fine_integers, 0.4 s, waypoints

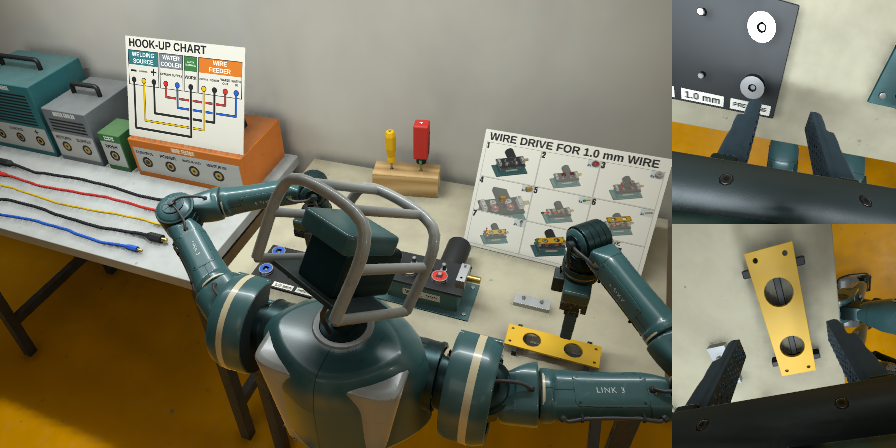R 347 -345 117, 0 0 -100, -100 2 0, 77. L 373 210 98, 0 -1 -100, -1 -100 1, 43. Base. Camera -533 -292 1045, 69 35 -63, 39 -92 -8
34653,-34480,11660,22036,-22388,-18,7700,37288,21022,9805,31360,-199,-14,4277,0,0,0

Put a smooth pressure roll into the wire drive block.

34647,-34471,11659,22031,-22381,-5,7700,36667,24583,3712,31395,-196,-46,4277,3,-8,-1
